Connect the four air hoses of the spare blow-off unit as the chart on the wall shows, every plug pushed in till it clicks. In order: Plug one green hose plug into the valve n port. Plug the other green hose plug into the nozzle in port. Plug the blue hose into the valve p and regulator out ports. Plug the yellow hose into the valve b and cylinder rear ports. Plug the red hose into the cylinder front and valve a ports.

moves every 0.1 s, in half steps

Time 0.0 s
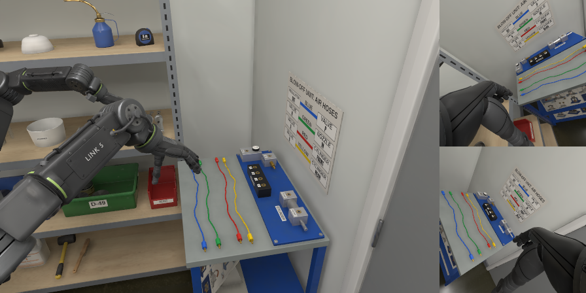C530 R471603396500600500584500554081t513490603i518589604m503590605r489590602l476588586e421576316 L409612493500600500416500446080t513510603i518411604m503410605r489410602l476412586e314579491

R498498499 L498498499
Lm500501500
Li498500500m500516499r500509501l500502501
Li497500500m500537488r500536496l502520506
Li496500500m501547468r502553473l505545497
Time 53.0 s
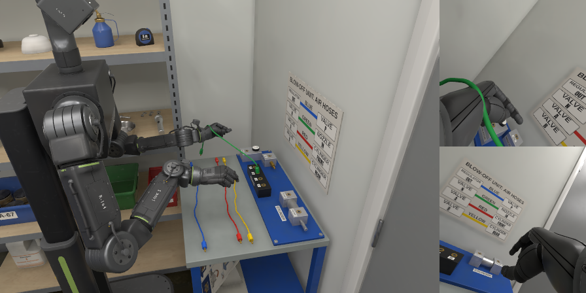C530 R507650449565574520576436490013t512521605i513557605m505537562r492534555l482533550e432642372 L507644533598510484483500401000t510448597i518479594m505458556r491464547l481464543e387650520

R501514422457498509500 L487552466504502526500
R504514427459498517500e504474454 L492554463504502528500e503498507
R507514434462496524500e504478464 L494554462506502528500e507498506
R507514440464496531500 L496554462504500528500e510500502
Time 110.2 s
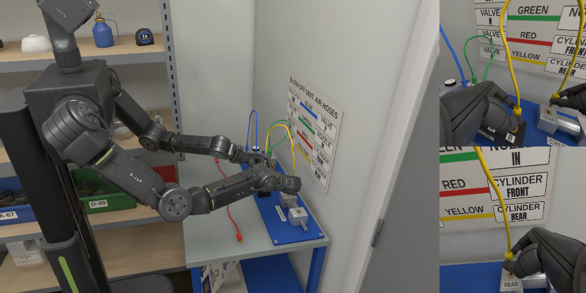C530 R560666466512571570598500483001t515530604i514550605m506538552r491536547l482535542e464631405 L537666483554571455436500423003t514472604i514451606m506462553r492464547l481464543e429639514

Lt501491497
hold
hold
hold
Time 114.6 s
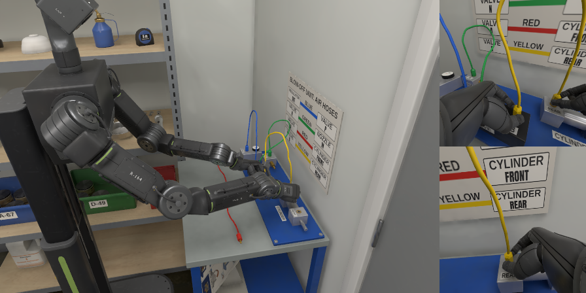C530 R559674466513571569598500482004t515528604i513551606m506538552r491536547l482535542e464631407 L537674483554571455436500423004t516473604i513450605m506462553r492464547l481464543e428640512

R496482501t500499500i500501500 L498484498t500502500i500499500
R496468499t500501500i500499500 L496470499t500499500i500501500
R496462499t500500499i500500499 L496462499t500499500i500501500
R496462499t499503499i501494498m500499510r500497508l501497508 L494462499t497498501i499500500m500501510r500502509l501503507
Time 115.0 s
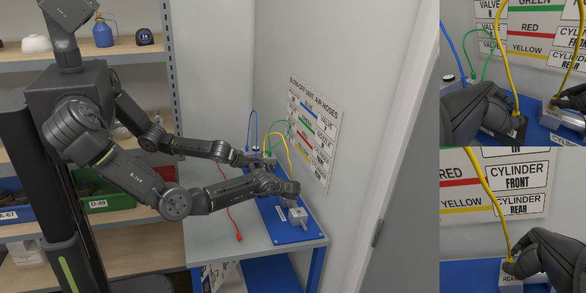C530 R559670466512571569598500482005t514527604i513552605m506538553r491536547l482535543e464632406 L537670483554571455436500423005t516474604i513449606m506462553r492464547l481465543e428640513

R496470499t499511497i502486496m500499508r500498507l501498506 L496470499t497496499i501506498
R498480500t500515495i503483494m500500503r500499502l500500502 L498480500t499484494i503518493m500500505r500501505l501501504
Rt501515494i503485493m500500497l500500498 Lt502473487i505527486m500500498r500499498l500499499
R498496500t501510497i502490496l501500498 L498496500t499504501i499495501m500500501r500500501l500500501
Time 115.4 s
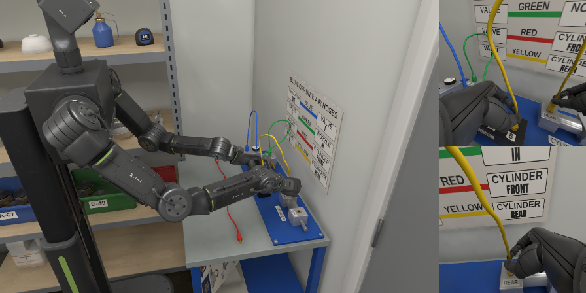C530 R560668466512571569598500482000t514532603i515545604m506537557r491534551l482533546e464632405 L538668483554571455436499423000t514467603i514456603m506463559r492466553l482466548e428640513

R496498499t500511496i501489496m500500497r500500498l501501498 L496498499t500494498i501505498m500500501r500500501l500500501
R496502499t500514494i501486494r500500498l500501498 L496502501t501482493i503517492m500500499r500500499l500500499
R496508499t501514495i502487494m500500498 L496508501t503473486i505526485
R498514502t500511496i501490496m500500498r500501498l500500498 L500514502t503474486i505525485m500500497e505496503
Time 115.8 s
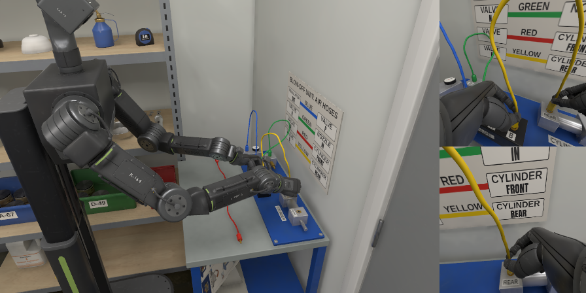C530 R559668466512571570598500482000t514533603i516544604m506537555r492534549l482534544e464632405 L537668483554571455436500423000t514466603i515457603m506463559r492466553l482467547e428640513

R500518502 L500520502t503475486m500500497r500500498l501499498
R500524502t500512496i501488495m500501499l500501499 L502524502r500500498
R500528502t501516494i502485493m500501499r500501499 L502528502t503479490i503520489m500500497r500500498l500500498
R500532500t502519492i504482491 L502532502t502484493i502515493r500500498l500500498
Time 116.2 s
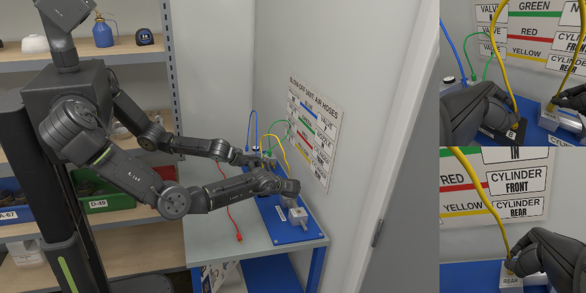C530 R559669466513570570598499482000t514533603i515545604m506538553r492535548l482535543e464631406 L537669483555570454436500423000t513466602i515457603m506463556r492466551l482466546e429639513

R504532501t502520491i504480490 L503534505t502485494i502514494r500499498
R508530502t500514494i501483492 L505532505t501487495i501512495
R506526501t500512495i502485493m500500501r500500501l500499501 Lt501492498i500507498m500500501r500499500
R502526500t500507498i502491497m500499502r500499502l501499502 L502530502t500496499i499503499m500500502r500500501l500500501
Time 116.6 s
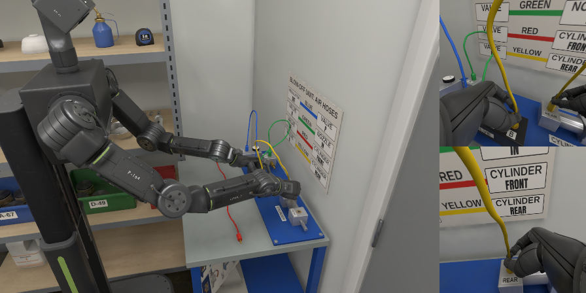C530 R559671466513570570598499482000t516534603i517545605m506538553r492536548l482535543e465630407 L537670483555570454436501423000t513468603i516457604m506463555r492465549l482466544e429639513

Rt498503499i499495498m500499504r500499503 L503530503t500494499i499504499r500500502l500500502
Rm500499504r500499503l501499502 Lt500492498i499505498m500500502
R502522502l500499502 Lt501491497i500507497
Rm500500502r500500502 Lt501489496i501507497
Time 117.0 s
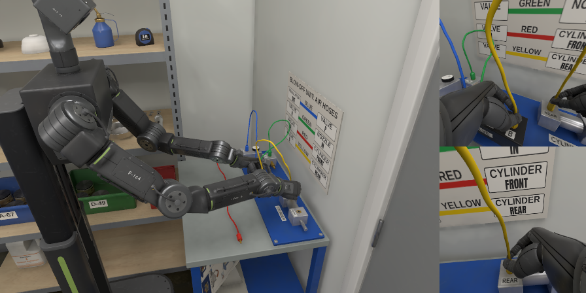C530 R560671466513570570598499482000t516532603i514545604m506537557r492535551l482533546e465630407 L538671483555570454436500423000t513469604i515457603m506463557r492465551l482466546e429639513

Rr500500501l500500501 Lt501488496i501508497
Lt501487495i501509496m500500499
Lt501486495i501510496r500500499
Lt501484494i501511495l500500499
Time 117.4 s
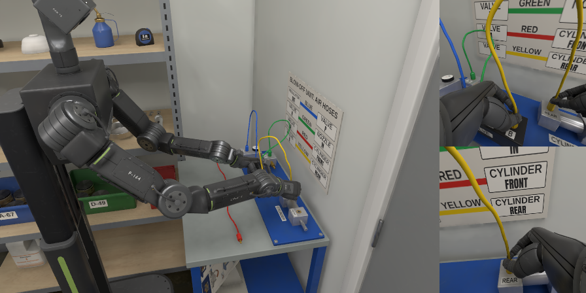C530 R560671466513570570598499482000t516532603i514546605m506537558r492535552l482533547e465630407 L538671483555570454436500423000t513468604i515458603m506463557r492465551l482466546e429639513

Li502512494
Lt502482493i502513494m500500499
Lt502481492i503514493
Lt502480491i503515492r500500499
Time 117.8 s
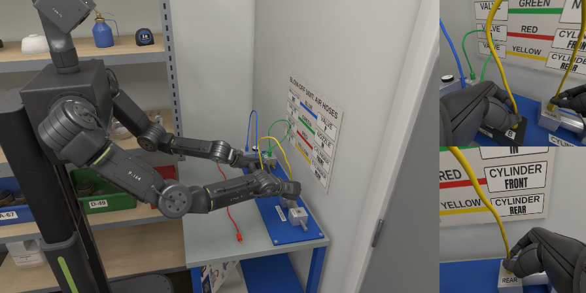C530 R560671466513570570598499482000t517532603i514546605m506537558r492535552l482533547e465630407 L538671483555570454436500423000t513468604i515458603m506463556r492465550l482466545e429639513

Lt502479491i503516492m500500499l500500499
Lt502478490i503517491
Lt502477489i503518490
Lt503476488i504519489m500499499r499499499
Rt497504499i501496498m500500501r500500501l500500501 L499522504t502478490i503518491
R500516502t496499500i499501500m500500502 L499518504t501489496i501507497m500500502r500500502l501500501
R497512503t496493501i499508501m499500503r500500502l500500501 L497514503t500504500i499492501m500501506r500502503l501501505
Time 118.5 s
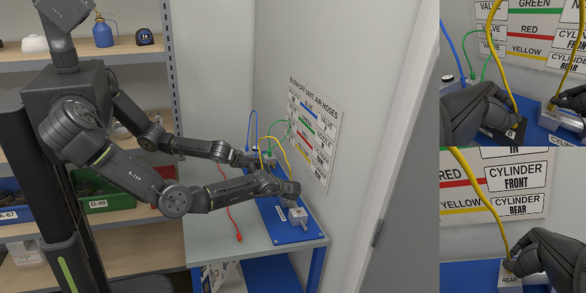C530 R560671466513570570598499482000t517532603i515546604m506537559r492535552l482533547e465630407 L538671483555570454436500423000t513468604i515458603m506462555r491464548l482466544e429639513

R497502503t495490501i498510501m499500503l500500501 L497506503t499510501i497486502m500501507r500502506l500500504
R496490501t495491501i499509500r500500502l500500501 L495496505t499511501i498484502l500500503
R495472497t497494501i499505500m500500501l500500501 L488480506t498510501i497485502r500500503
R487462487t500498500i500501500l500500501 L480464508t499505500i499495500l500501502
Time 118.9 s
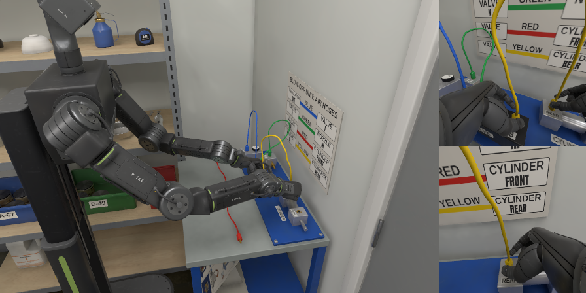C530 R560671466512571569598500482013t512521605i513557605m505537562r492535555l482533549e464632406 L538671484554571455436499423013t513479605i513442605m506463562r491466555l482466549e428640513

R483458478498498500500r500499501 L470458514502502498500t500501500i500501500l500500501
R476460470494498499500t501501500 L465460521508504502500t500498500l500501501
R464466467486496497500l501500501 L457466525516506504500e480504543
R446474467477496495500 L449474527525510508500
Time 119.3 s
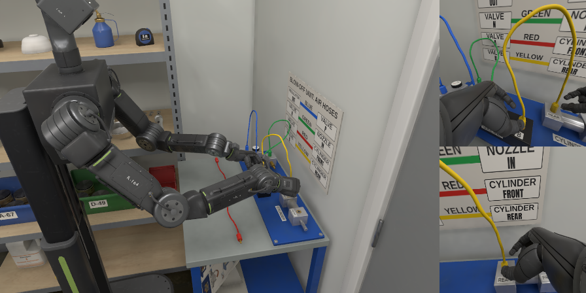C530 R557665462512573567599499483013t513521605i513557605m505537562r492534556l482533549e461634401 L533665486553573456435502424013t513479605i513443605m506463562r492466555l482467550e425641518

R427478469467494493500 L440480530533512509500
R414482470461492489500e455524447 L436486531541514511500
R408486471457492490500e456520449 L435490534544516512500
R410492472455492490500e461516454 L436494539546516514500
